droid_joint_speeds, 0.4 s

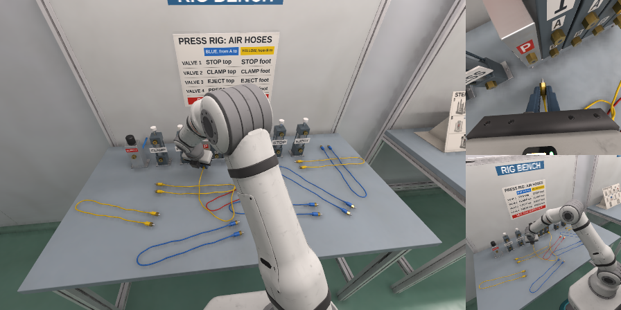R joints -26 33 100 -33 35 74, 639 203 851, 39 -16 -91, -38 -92 0, 12. Torso joints 390. Base. Head -6 40. Camera 8 141 1431, 76 -8 -64, -10 -99 0

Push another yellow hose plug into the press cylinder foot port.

[-0.11, -0.04, -0.06, 0.23, -0.07, -0.55, 1.00, 0.000, 0.000, 0.000, 0.000, 0.00, 0.00]
